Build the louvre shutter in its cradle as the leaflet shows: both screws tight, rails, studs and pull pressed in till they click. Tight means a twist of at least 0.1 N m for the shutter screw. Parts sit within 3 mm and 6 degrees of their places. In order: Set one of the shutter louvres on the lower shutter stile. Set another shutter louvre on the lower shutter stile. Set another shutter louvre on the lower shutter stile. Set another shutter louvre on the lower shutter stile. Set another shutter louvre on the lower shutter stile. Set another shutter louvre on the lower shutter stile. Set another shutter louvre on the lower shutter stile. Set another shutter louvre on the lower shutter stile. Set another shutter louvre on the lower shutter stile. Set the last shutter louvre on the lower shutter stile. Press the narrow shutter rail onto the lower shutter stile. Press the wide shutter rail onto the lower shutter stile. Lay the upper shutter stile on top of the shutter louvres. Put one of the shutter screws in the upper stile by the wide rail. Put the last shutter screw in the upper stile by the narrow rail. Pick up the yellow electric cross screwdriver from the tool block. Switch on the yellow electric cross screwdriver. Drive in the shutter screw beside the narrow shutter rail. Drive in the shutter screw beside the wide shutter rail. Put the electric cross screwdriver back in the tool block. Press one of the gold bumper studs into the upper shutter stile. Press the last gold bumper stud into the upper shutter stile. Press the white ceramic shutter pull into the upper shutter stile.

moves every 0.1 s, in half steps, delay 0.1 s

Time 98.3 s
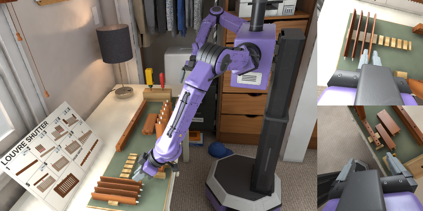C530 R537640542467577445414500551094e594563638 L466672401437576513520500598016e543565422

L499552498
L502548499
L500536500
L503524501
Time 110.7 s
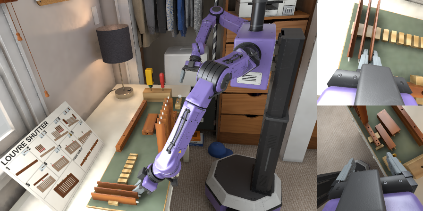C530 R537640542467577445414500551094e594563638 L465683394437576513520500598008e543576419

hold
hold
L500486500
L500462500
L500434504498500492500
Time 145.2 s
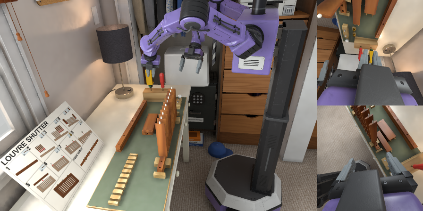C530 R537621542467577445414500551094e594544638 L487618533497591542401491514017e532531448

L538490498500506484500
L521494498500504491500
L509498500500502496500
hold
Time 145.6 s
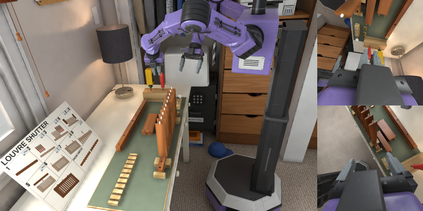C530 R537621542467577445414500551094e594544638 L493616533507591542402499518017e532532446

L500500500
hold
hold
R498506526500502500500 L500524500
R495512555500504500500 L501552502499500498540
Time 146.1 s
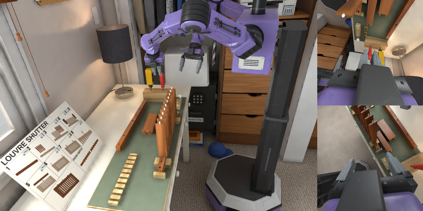C530 R537621542467577445414500551094e594544639 L493616533508591541402500518017e532532446

R492522592499508498500 L498588505501500497540
R490528618498510496500e571542562 L496610509501500497540e462544531
R488530635500514496500e582548565 L494626514501500497536
R486532641500516496500 L497632515
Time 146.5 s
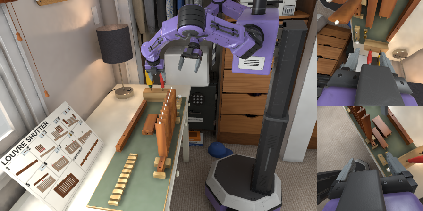C530 R535625560465577446417501556094e605550648 L492633534509591541402502519088e526539451

R488532640500522496500 L499634514500498500500
R488534640499526494500 L499634507
R491532641499530494500 L501634497
R489532642501534493500e569528524 L504628486500500504500e477572526
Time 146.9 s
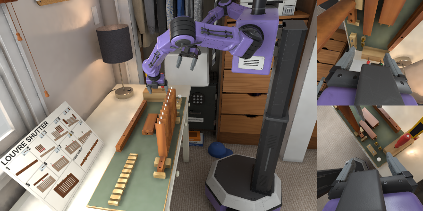C530 R533630581461577450424504565094e618556655 L492652536510591541402502518088e520551458

R489532642501536493500 L505610484e484564517
R490534643500538491500 L504584482e490548512
R490532643498540492500 L502550487
R490530639499538494500
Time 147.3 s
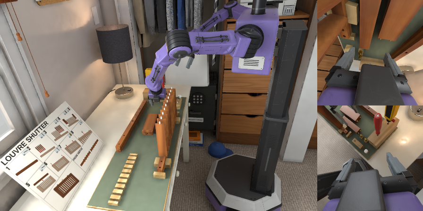C530 R531635604455579458439507579094e628560658 L493670533509591541402501519088e518560460

R490526618500532496500
R492522592500524496500 L500502500501500502500
R496514556501516497500
hold
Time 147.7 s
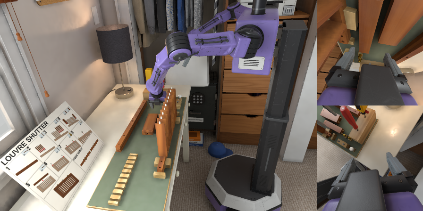C530 R529640623451580466454509588094e632562659 L493672533508591542402500518088e518561460

hold
hold
hold
hold
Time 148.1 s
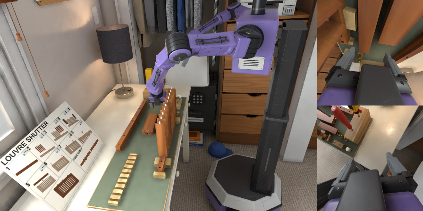C530 R529640625450580468456509590094e632562659 L493672533508591542402500518088e518561460

L502514508500500500503
L506530515
L507540521500500500495
L506538520
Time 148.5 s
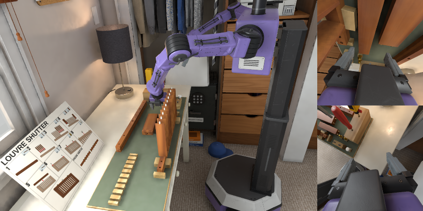C530 R529640625450580468456509590094e632562659 L494675535508591542402500518086e517564462

L502534517500500500500
L503530514
L502528512
L502526512
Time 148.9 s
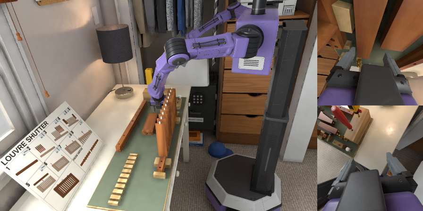C530 R529640625450580468456509590094e632562659 L494681537508591541402500519086e516568465

L502518508
hold
hold
L502500499500500500460
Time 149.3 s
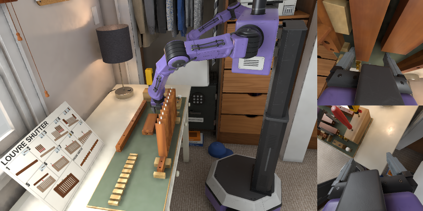C530 R529640625450580468456509590094e632562659 L494683538508591542402500518086e516570467

L502500499500500500460
L500500500500500500460
L500500500500500500460
L500500500500500500460
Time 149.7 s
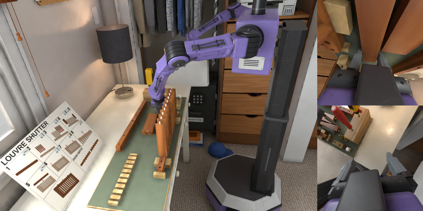C530 R529640625450580468456509590094e632562659 L494683538508591542402500518040e516570467

L500500500500500500490
L500500500500500500490
L500500500500500500490e502510490
Le504522478
Le507530467
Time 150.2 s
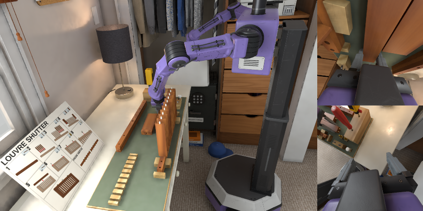C530 R529640625450580468456509590094e632562659 L494683539508590542402500518039e517571465

Le511540458
Le512546459
R500500500 Le516550458
Le518552461
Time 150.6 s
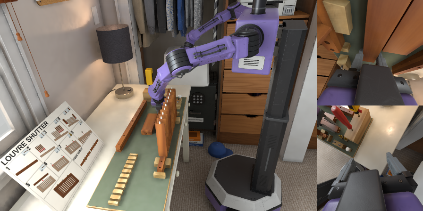C530 R529640625450580468456509590094e632562659 L494683539508590542402500519039e518579459

Le520554465
Le522554468
L499492498e521546471
L499472498e514520475
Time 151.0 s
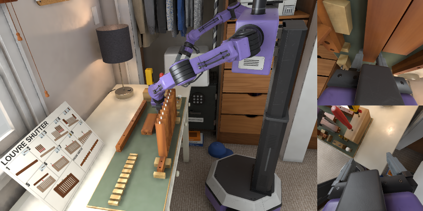C530 R529640625450580468456509590094e632562659 L494683538508591542402500518039e522587453

L499450498496502502500e506490477
L499436498489508506500
L501434497482514509500
L501442497474520514500
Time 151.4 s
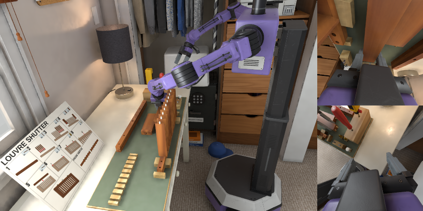C530 R529640625450580468456509590094e632562659 L494674538507592538402499522039e522584450

L501448497468526517500
L501456497465530519500
L501458497465532519500
L502464499466532521500
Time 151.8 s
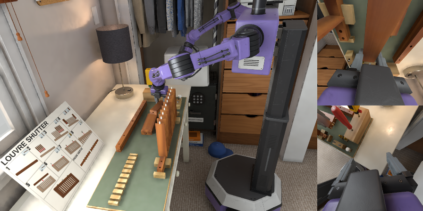C530 R529640625450580468456509590094e632562659 L494666537501598517408494539039e519576455

L503468501466534521500
L504472503467534522500
L505474504467536522500
L505478504468536521500
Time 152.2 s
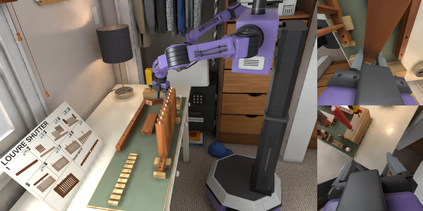C530 R529640625450580468456509590094e632562659 L495661538492600502417492556039e517569464

L505482504470536520500
L506486503471536522500
L507488505474538523500
L511492503476538524500
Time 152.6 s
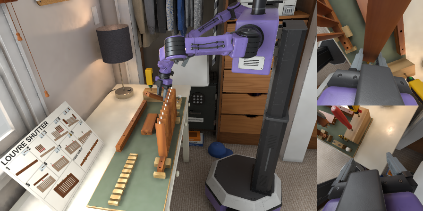C530 R529640625450580468456509590094e632562659 L496659539478597489432493573039e516564472

L511492503476538524500
L515496499478538523500
L517498498479540525500
L520500494482540526500
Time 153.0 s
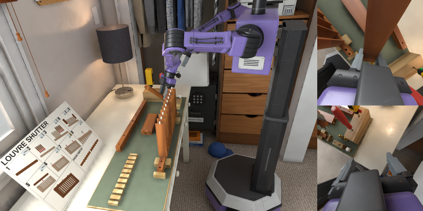C530 R529640625450580468456509590094e632562659 L498658539460590483453496588039e516559479

L520500491483540527500
L522500486485540528500e506484528
L526502481488540529500
L530504475489538531500
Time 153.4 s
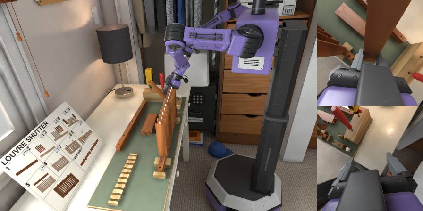C530 R529640625450580468456509590094e632562659 L502659536443581488476498597039e517556484

L531506470492538532500
L534508466493536533500
L535510463495536534500
L536512461497534538500
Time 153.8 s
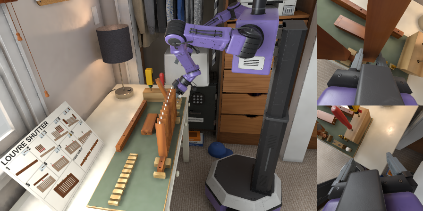C530 R529640625450580468456509590094e632562659 L507660532429570497494499600039e519554491

L533516460500534538500
L530518463501530540500
L523518470503528539500
L515514481503522532500
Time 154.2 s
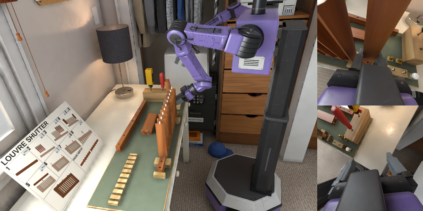C530 R529640625450580468456509590094e632562659 L512663525416553511513500599039e523559505

L509510491504516525500
L503504496503508514500
L502502499
hold
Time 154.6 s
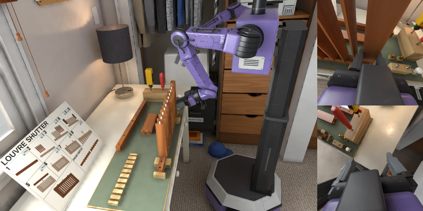C530 R529640625450580468456509590094e632562659 L513664524411543518520500598039e527564514

hold
L500506500498500501500
L500512500
L500518500
L500520500e499524498
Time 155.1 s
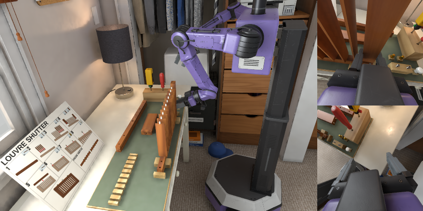C530 R529640625450580468456509590094e632562659 L512666524411542518520500598039e527565514

hold
L499508498
hold
hold
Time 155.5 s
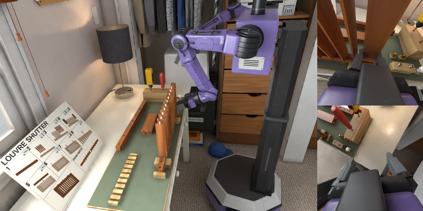C530 R529640625450580468456509590094e632562659 L512668524411542518520500598039e527567514

L502506499
L502510499
L502514499
L500514500
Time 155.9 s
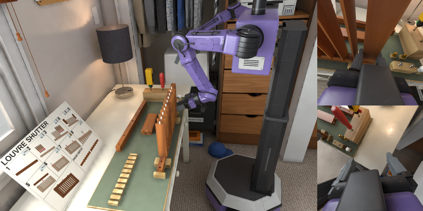C530 R529640625450580468456509590094e632562659 L513669524411542518520500598039e527569514

hold
hold
L499502498
L499498498
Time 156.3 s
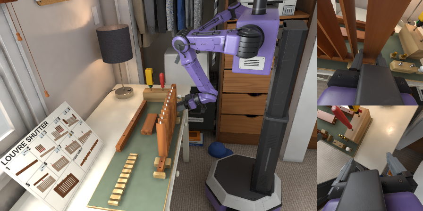C530 R530640625450580468456509590094e632562659 L513669524411541518520500598039e527569514

L499496498
hold
hold
hold
